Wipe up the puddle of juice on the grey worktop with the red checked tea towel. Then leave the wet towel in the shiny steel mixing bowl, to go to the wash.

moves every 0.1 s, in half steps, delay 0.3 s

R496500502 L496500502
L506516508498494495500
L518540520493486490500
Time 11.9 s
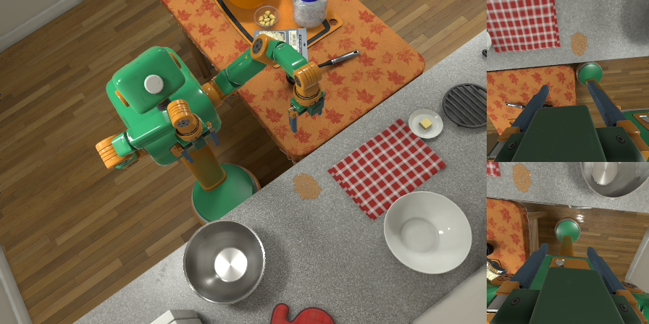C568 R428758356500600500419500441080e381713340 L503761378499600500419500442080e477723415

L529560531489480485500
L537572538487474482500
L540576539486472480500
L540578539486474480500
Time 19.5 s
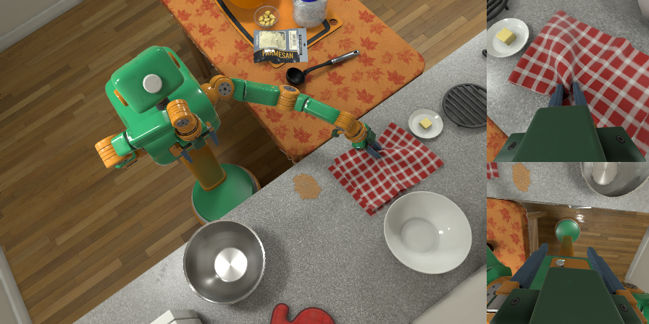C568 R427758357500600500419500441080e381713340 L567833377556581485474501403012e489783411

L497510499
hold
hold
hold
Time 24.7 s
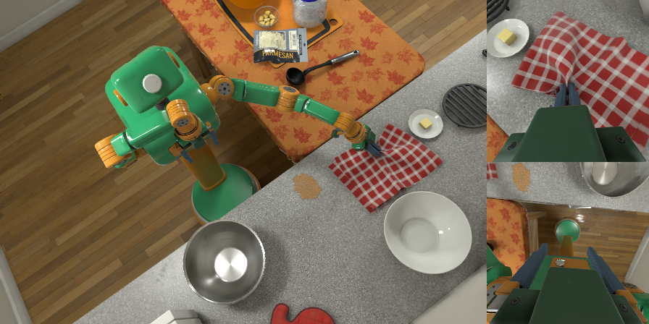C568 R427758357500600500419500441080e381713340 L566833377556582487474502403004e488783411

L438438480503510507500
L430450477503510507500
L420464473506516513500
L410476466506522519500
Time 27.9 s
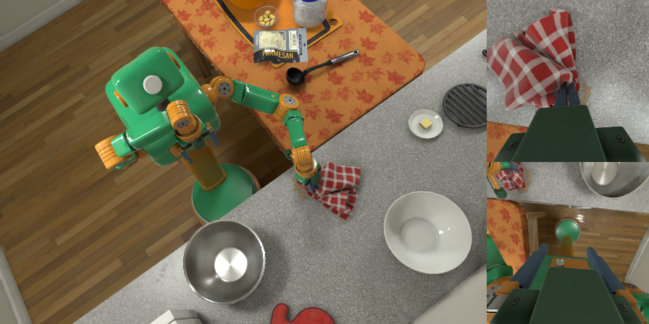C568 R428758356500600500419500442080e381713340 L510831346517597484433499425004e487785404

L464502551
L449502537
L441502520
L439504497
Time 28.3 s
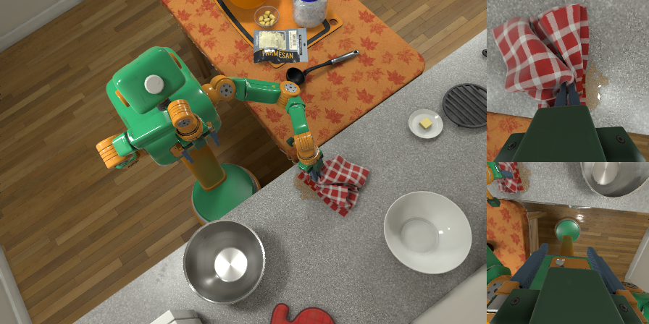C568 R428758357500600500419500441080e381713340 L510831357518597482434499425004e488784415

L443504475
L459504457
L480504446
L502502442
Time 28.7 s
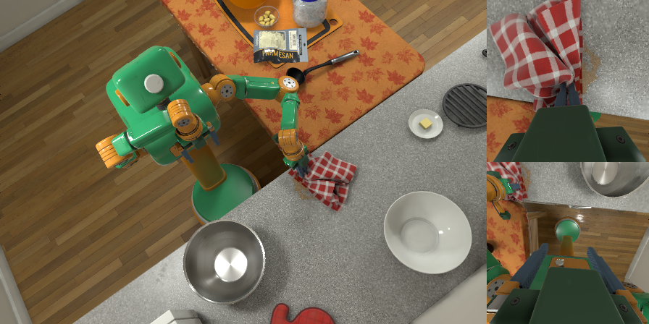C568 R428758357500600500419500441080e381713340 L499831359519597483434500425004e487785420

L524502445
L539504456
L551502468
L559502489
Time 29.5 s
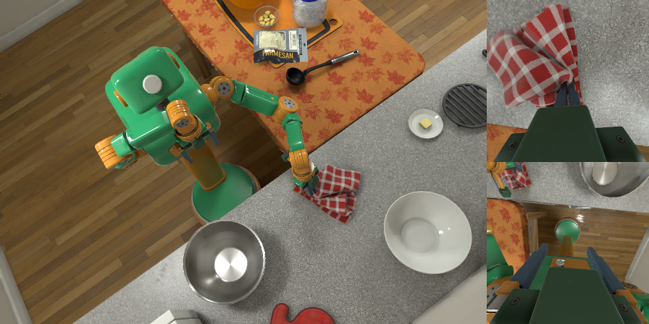C568 R427758356500600500419500441080e381713340 L508831343517597484433499425003e486786402

L484502562
L465504553502500499500
L450504540
L441504520
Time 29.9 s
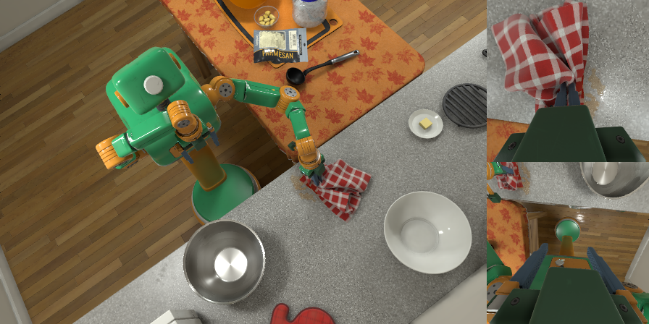C568 R428758356500600500419500441080e381713340 L512831354518597482434499425004e488785411

L439506501
L447504485
L458504475
L476504480
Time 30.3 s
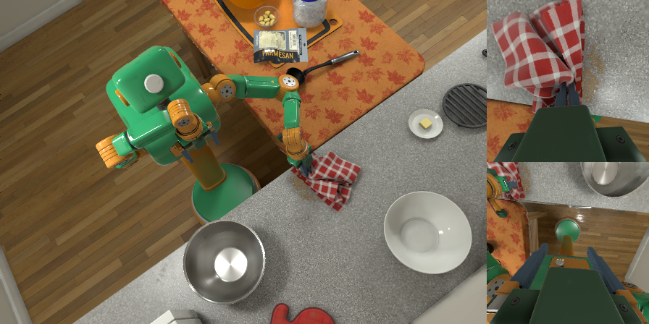C568 R428758357500600500419500441080e381713340 L502832361520596482434500425004e487784421

L488504492
hold
hold
hold
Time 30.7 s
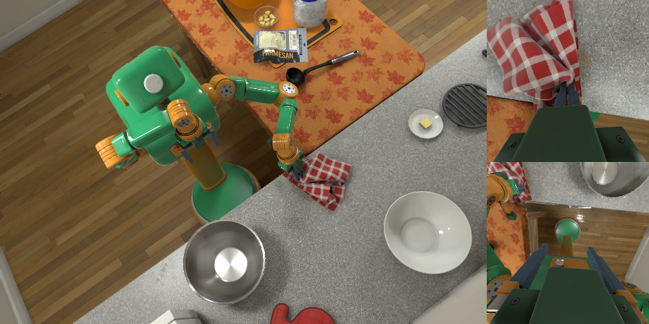C568 R428758356500600500419500441080e381713340 L496831357519597483434500425004e486787416

L495504498
L495504489
L495504480
L492504468
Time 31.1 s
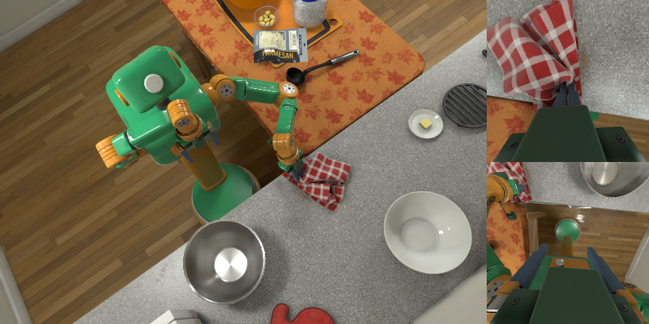C568 R428758357500600500419500441080e381713340 L496831357519597483434500425004e486787416

L490504458
L484504450
L479504444
L483504439
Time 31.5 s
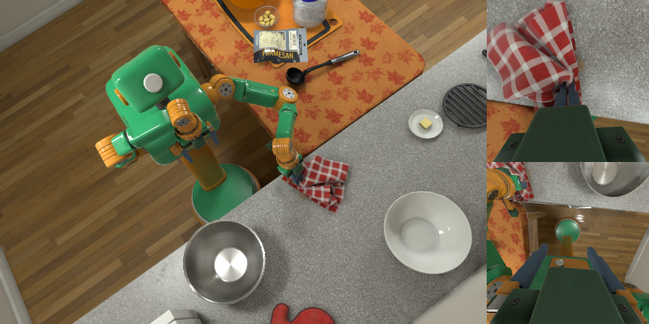C568 R428758357500600500419500441080e381713340 L495831353519597483434500425004e486788412

L494504439
L514504448
L533504461
L543504487
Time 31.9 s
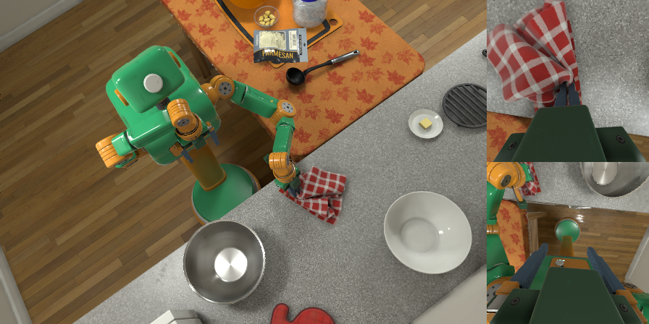C568 R428758357500600500419500441080e381713340 L492831341519597484434501425004e484789400

L544502515
L531504539
L506504552
L478504547
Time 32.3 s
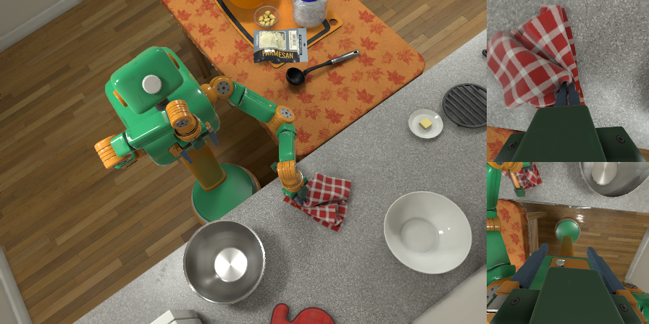C568 R427758356500600500419500442080e381713340 L499831335518597484433500426003e483787394

L456504533
L445504510
L445506485
L452504471
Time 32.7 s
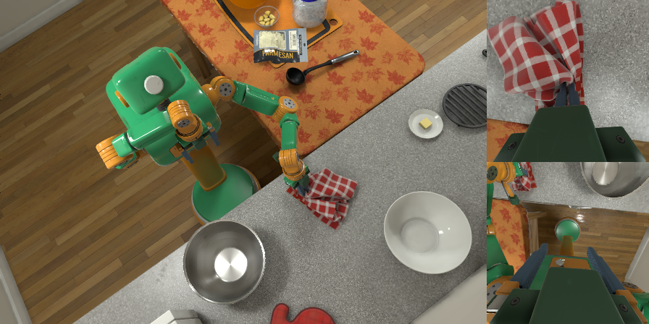C568 R428758356500600500419500441080e381713340 L499831344519596482433499425003e486788404

L464504468
L479504479
hold
hold
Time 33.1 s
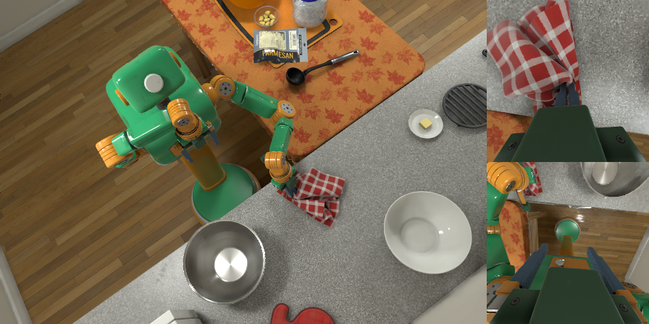C568 R428758357500600500419500441080e381713340 L489831341520597483434500425004e483790400

hold
L495504498
hold
hold
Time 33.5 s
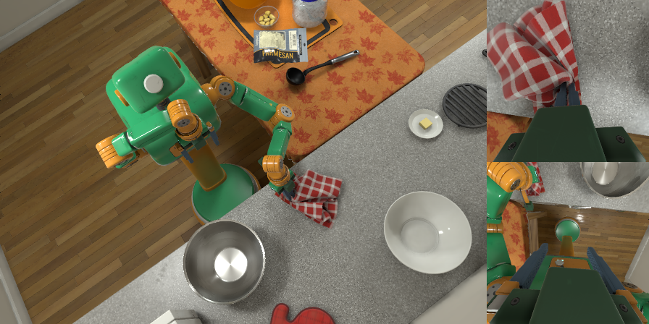C568 R428758357500600500419500442080e381713340 L488831340519597483434500425003e483791398

hold
R482500490 L483490488498514501500
R466500478 L472476477497528499500e506484489
R447500465 L468460473497534497500e514468487
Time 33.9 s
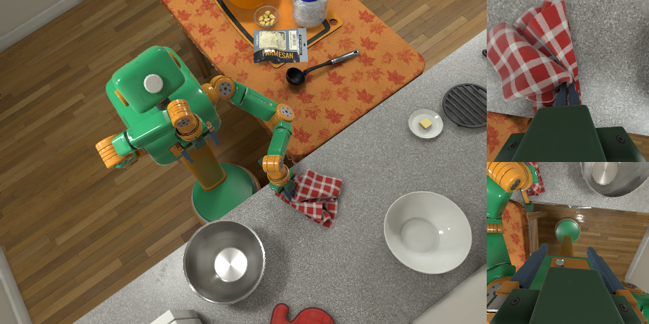C568 R428758357500600500419500441080e381713340 L488831340519597483434500425004e482791398

R433500458 L469444475495534498500e520454486
R426500457 L474430481496532500500e520446486
R426500457 L478422486496528500500e518440485
R427500454 L481412487492518497500e517434488
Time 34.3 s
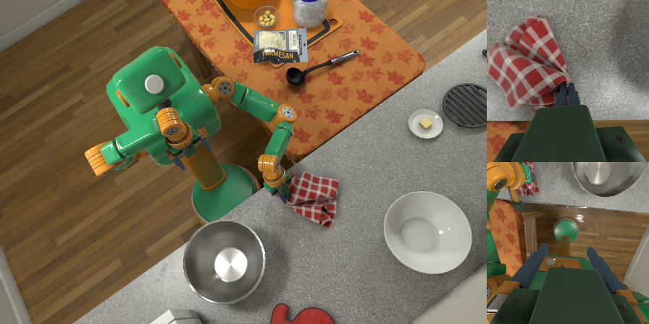C568 R420758350501600500419501441080e374713335 L483825335516596478420500440003e484787395

R428502452 L486406489487508495500e515426495
R428502453 L491400491484502494500e511424500
R433500460e472512491 L493398494487500495500e504422500
R448500469e467520491 L495396498489500496500e499418503
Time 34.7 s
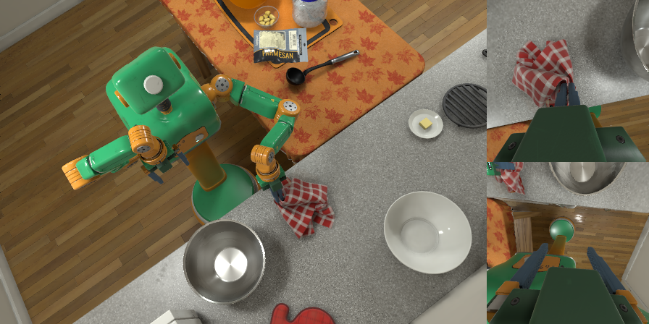C568 R404758340501600500419501441080e359716328 L479806331515594470411500455003e488774392

R465500481499500503500 L495396498489500496500e493416508
R482500490 L494396496489502496500e486418508
L493396494488502497500e480428505
R499500503 L487398486485500496500e472434497
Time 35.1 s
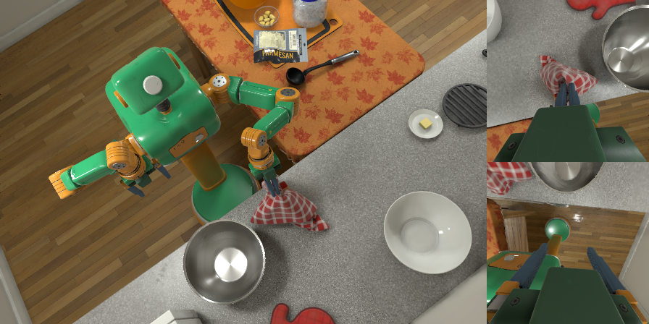C568 R392758331501600501419501442080e347722324 L478784330519590462410500456003e489756393

L477402478484502494500e466440487
L460412465484510494500e461452476
L448422453484516494500e457462469
L436438441485522496500e457472463
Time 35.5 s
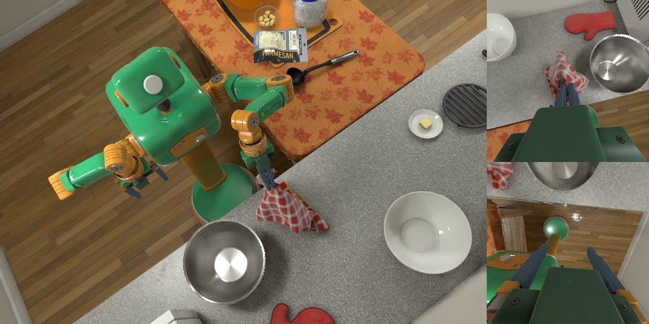C568 R391758330500600500419500442080e346723324 L475761328521586454410499457003e485739394

L428456434483528497500e458482460
L424472429483528497500e459492459
L422484430486528498500e459498459
L424492434487526499500e461504458
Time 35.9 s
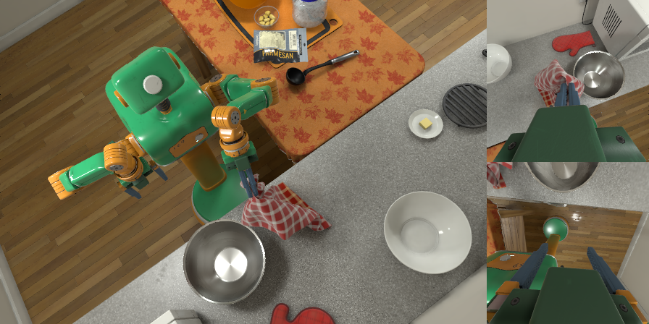C568 R391758330500600500419500442080e347723324 L463746316517581443405499470003e475730387

L430496437487522499500e462512460
L441498448488520499500e465512467
L452498458489516500500e470510476
L464498470491512500500
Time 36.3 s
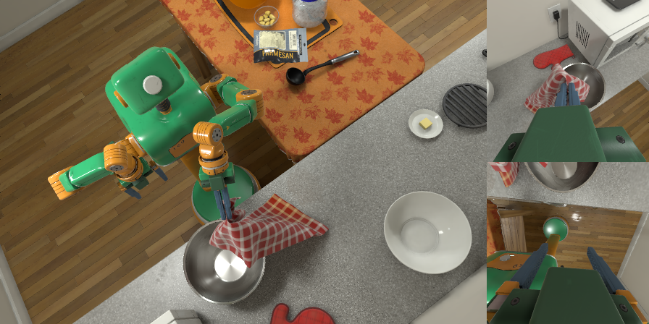C568 R391758330500600500419500442080e347723324 L447743301506575435401499489003e465728377

L477498482493508499500
L488498492
L497500499498502501500
hold
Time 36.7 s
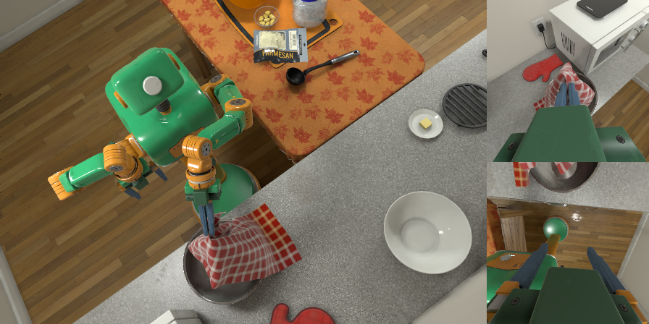C568 R391758330500600500419500442080e347723324 L437743292500572430400500500003e458730371

hold
hold
hold
L502498505
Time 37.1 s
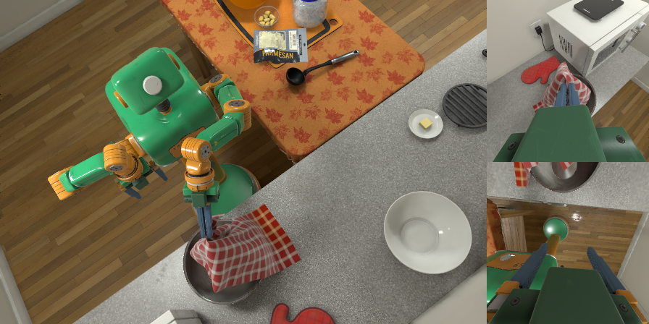C568 R391758330500600500419500442080e347723324 L436743291498571430400500502003e457730371

R501498506 L504498505
hold
hold
hold
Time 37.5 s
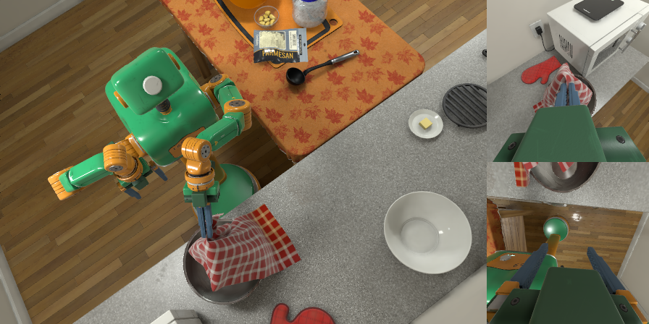C568 R391758330500600500419500442080e346723324 L436743291498571430400500502003e457730371

hold
hold
hold
hold
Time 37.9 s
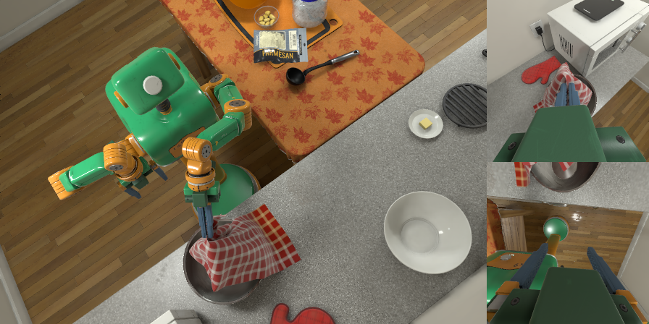C568 R391758330500600500419500442080e347723324 L436743291498571430400500502003e457730371

hold
hold
hold
hold
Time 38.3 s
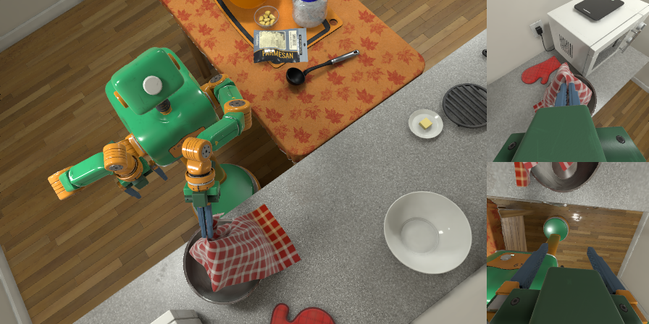C568 R391758330500600500419500442080e347723324 L436743291498571430400500502003e457730371

L500478504491500500500
L499456503482500499500
L502440504474500501500
L502428504470500501500
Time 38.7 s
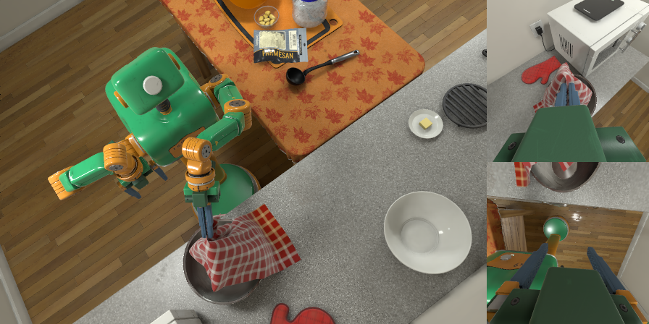C568 R391758330500600500419500442080e347723324 L436743291498570429400500502003e457730371

L503420501468500501500
L501418502466500502500
L501416502465500500500
L501416502465500500500
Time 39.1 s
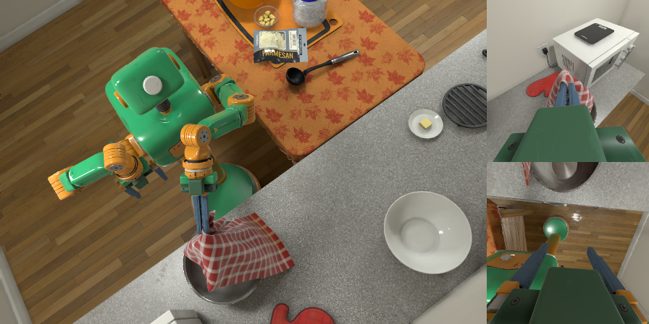C568 R391758330500600500419500442080e347723324 L436728291498555417400500502003e460728374

L501420502465498500500e509490516
L502424504465498500500e511492515
L502430504465500500500e511500510
L502436505465500500500
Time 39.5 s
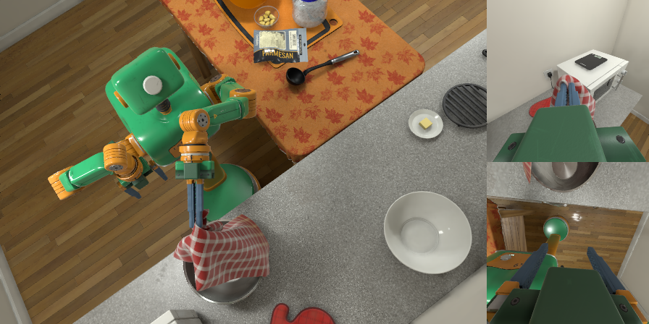C568 R391758330500600500419500442080e347723324 L436710290498532405400500502003e461726377

L502440505465500500500
L502444505465500500500
L501450506468500501500
L501454506471500500500
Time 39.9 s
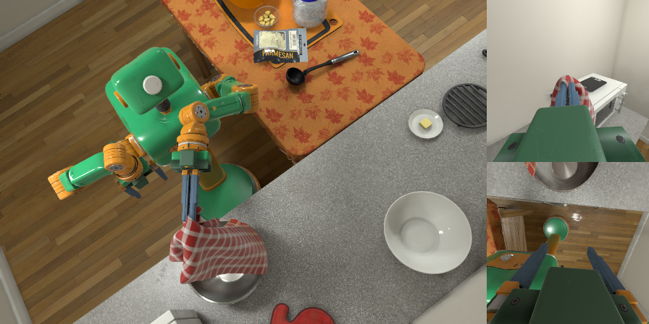C568 R391758330500600500419500442080e347723324 L436695290499507400400500501003e463724380

L501450506482500499500
L501448508494500501500
L498454510
L498466510500500500500
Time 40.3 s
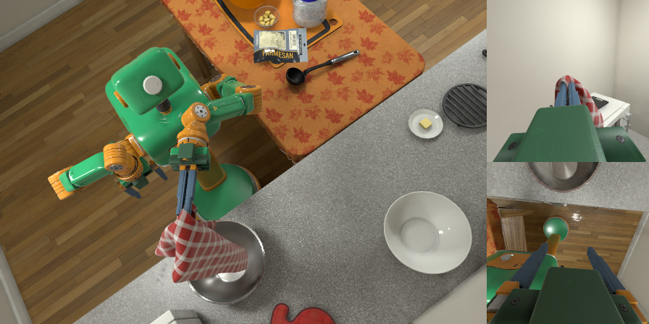C568 R391758330500600500419500442080e347723324 L436684291498485401400500502003e465726380

L501482508
hold
hold
L502500504
